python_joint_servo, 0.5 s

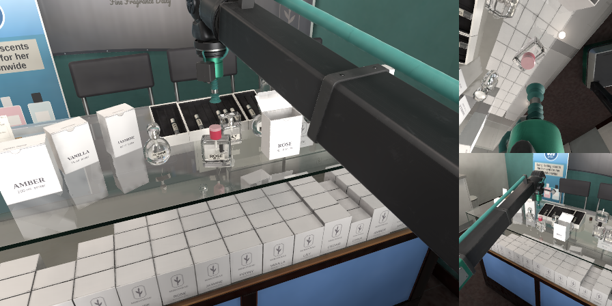R joints -54 103 239 233 0 -104 54, 598 747 1082, 0 0 -100, 0 -100 0, 40. Torso joints 555. Camera 42 431 1325, 77 40 -50, 44 -90 -4
arm.servo_j([-0.938, 1.804, 0.239, 0.233, 0.001, -1.807, 0.938])
arm.gripper.move(0.040)
torso.move(0.555)

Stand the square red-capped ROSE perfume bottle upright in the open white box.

arm.servo_j([-0.934, 1.778, 0.245, 0.239, 0.000, -1.778, 0.933])
